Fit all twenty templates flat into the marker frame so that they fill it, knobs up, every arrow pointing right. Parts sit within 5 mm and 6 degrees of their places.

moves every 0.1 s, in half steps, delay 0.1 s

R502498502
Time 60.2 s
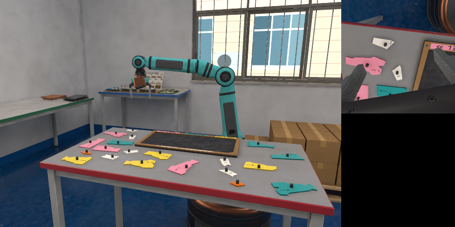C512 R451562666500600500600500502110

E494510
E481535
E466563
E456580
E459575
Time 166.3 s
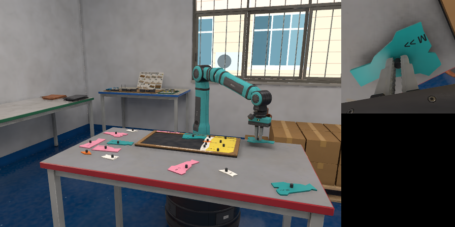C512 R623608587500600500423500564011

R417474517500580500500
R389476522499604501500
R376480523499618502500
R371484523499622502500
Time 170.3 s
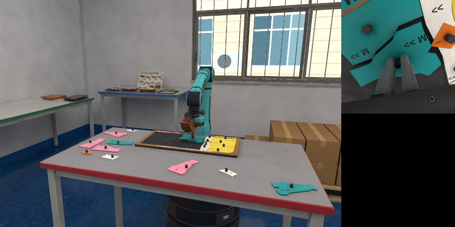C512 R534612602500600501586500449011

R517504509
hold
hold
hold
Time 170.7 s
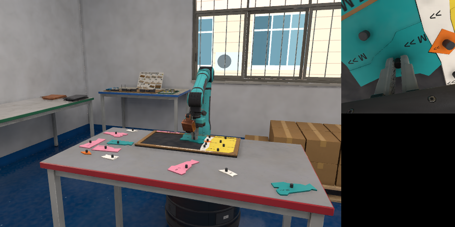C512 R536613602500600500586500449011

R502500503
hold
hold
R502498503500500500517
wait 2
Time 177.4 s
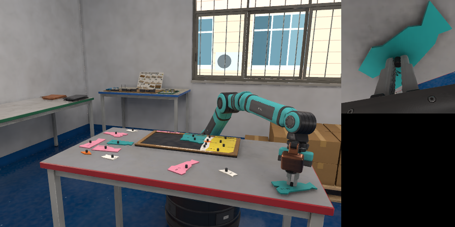C512 R613611466490599486583500445011

R457466562500506500500
R433472595500510500500
R411476625500512500500
R400478640500514500500
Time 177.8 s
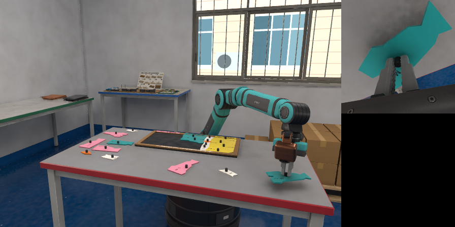C512 R608605473490599486582500443011

R394484648500514500500
R393486648500514500500
R394488649500514500500
R392490649500514500500
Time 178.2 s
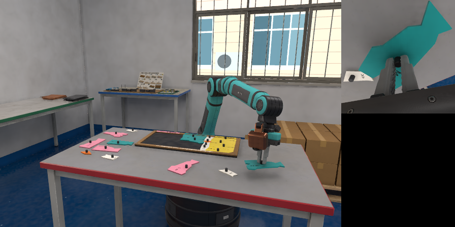C512 R592602496489599487578500437011

R394494650501514502500
R393494651501514502500
R393494650501514501500
R393496649501514501500
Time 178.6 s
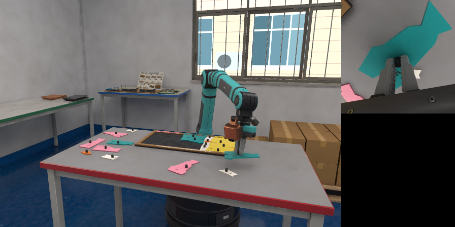C512 R575602519489599487572500431011

R392496649501514501500
R392498649501514501500
R392500648500514500500
R393502649500514500500
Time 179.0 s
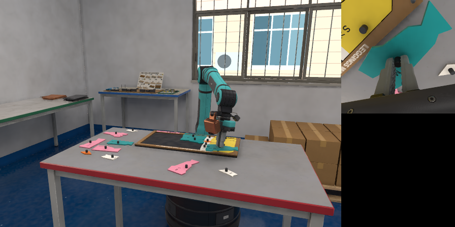C512 R558602543487599488567500426011

R393504648502514501500
R395504649502514501500
R398506641502512501500
R406508632502512501500
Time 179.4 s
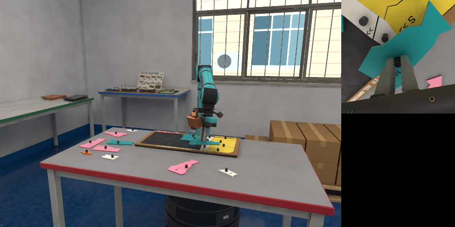C512 R541603566487599489561499421011

R421512611502510501500
R438512586500508503500
R457512558501506503500
R474508535
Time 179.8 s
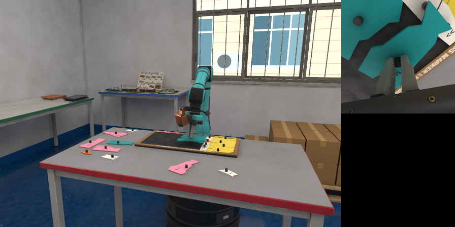C512 R527605585486599490556500417011

hold
hold
hold
R501498503
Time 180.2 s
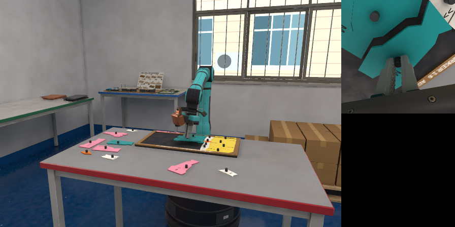C512 R524606590485598491555500416011

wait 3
R502498501
hold
R503500499
hold
R502498501
hold
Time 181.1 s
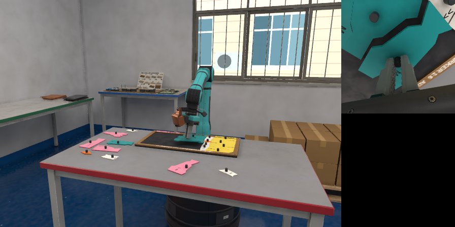C512 R524606590485598491555500416011

hold
R501510503
R501520503
R501526503
R502524501
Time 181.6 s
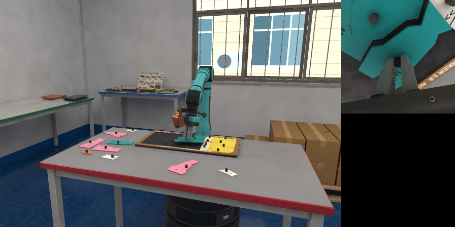C512 R524608590485598491555500416011

R500518500
R502512501
R504508505
R507504507
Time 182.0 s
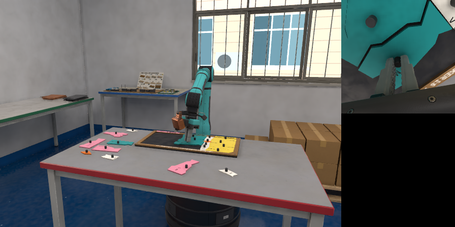C512 R524612590485598491555500416011

hold
R505498503
R503498502
hold
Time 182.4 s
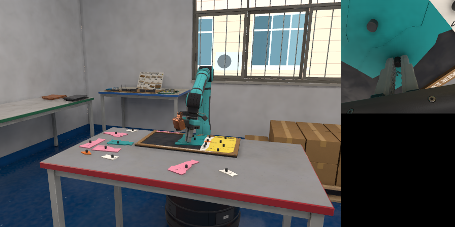C512 R525612590485598491555500416011

hold
R501498503500500500517
hold
hold
hold
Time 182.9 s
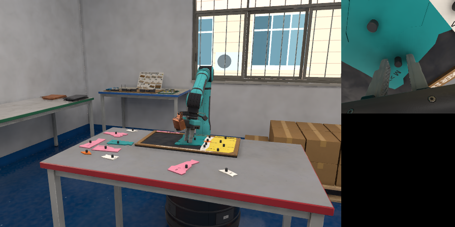C512 R525612590485598491555500416028

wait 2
R501478503
R499462502
R489454502
R472462503501502498500
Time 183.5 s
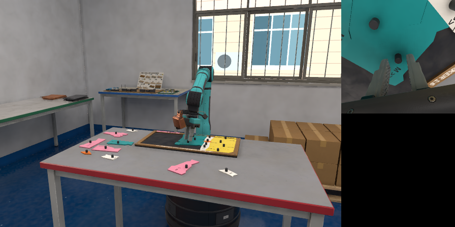C512 R525609590485598491555500416028

R434470502502506497500
R397476504503510495500
R364478508503512495500
R345482510504512493500
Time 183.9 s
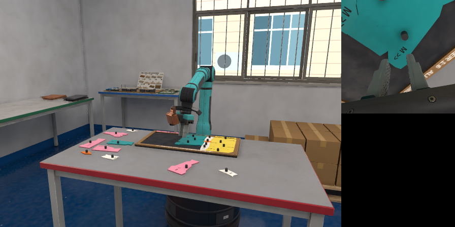C512 R514604591487599492552500415028

R338486510504514493500
R335490509504514493500
R333494508503514495500
R333496507503514495500
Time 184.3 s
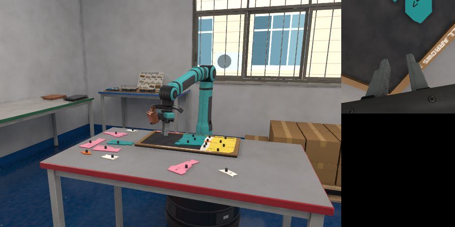C512 R489602592491599495546500411028

R335500509504514496500
R334502509505514494500
R334504508505514494500
R336506508505514493500
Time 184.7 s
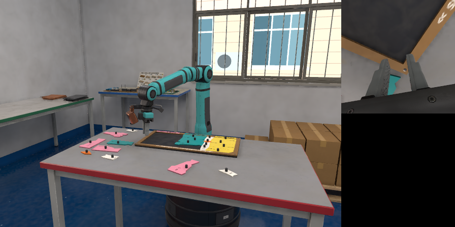C512 R462602593495600498539500408028

R344510508502514494500
R355514508502514494500
R378516507501510496500
R405516506503508499500
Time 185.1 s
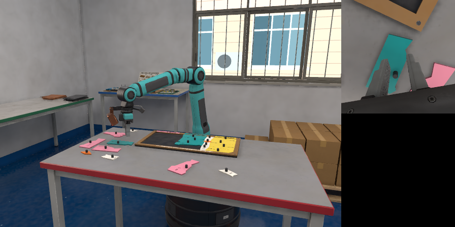C512 R437604594499600499531500405028

R438514503503506499500
R463512503
hold
hold
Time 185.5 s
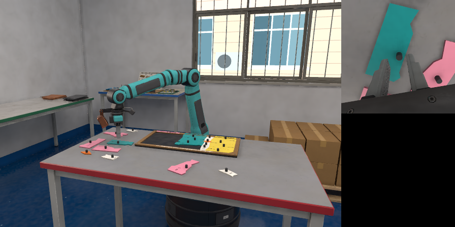C512 R426607594501600500528500404028

hold
R502498501
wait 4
R504496501
hold
hold
R504518499
R502538499
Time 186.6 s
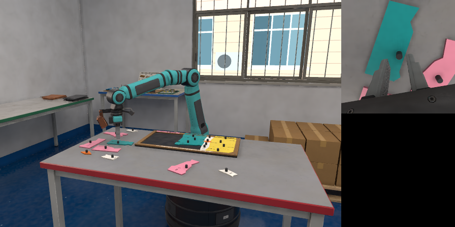C512 R426607594500600501528500404028

R502546499
R502538499
R502520501
hold
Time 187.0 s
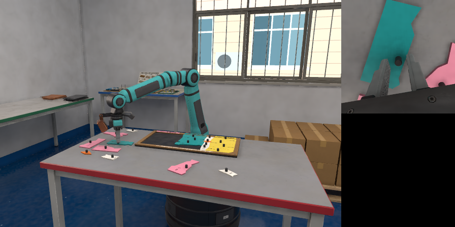C512 R426614594501600501528501404028

hold
hold
R504498501500500500472
hold
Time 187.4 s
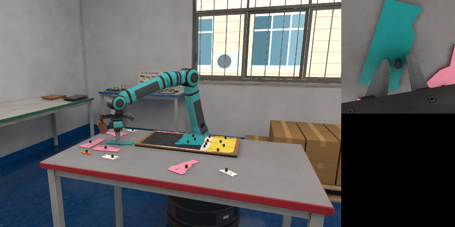C512 R426615594500600501528500404027

hold
hold
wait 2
R502468501
R502442501499498502500
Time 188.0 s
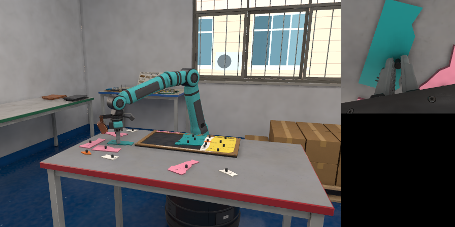C512 R426615594501600501528500404011

R511434499499492502500
R525448499500480500500
R554466494500452500500
R584474488500424500500
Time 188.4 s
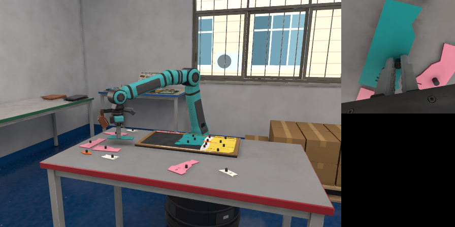C512 R428606594500600501534501406011

R610476484498402499500
R623480483498390499500
R630484483500384497500
R633488482500382497500
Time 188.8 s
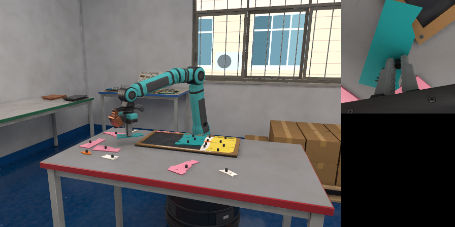C512 R445603591500600500577500436011

R633490480499380498500
R633492481499380498500
R632494481499380498500
R633496482500380498500
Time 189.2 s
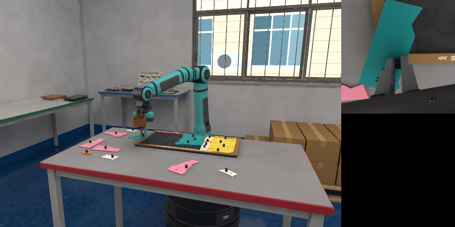C512 R466602588500600500600500498011

R633498482500380498500
R634498482500380498500
R633500482499380497500
R633502480499380497500
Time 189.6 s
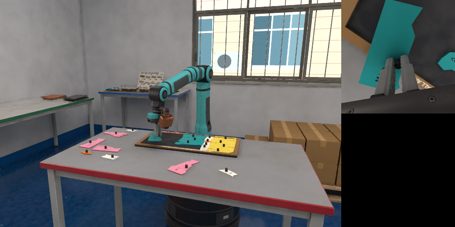C512 R487602584500600501580500560011

R632504481499380499500
R632506482499382498500
R626508483499388498500
R617510484499396498500
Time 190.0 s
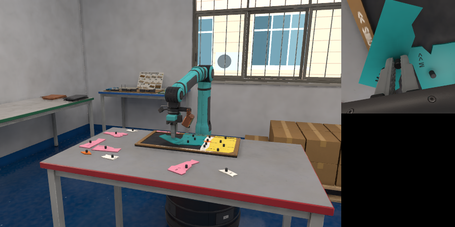C512 R508603581499600500526500597011

R599514484500412498500
R578514489500430498500
R553512493500452498500
R531510496500470498500
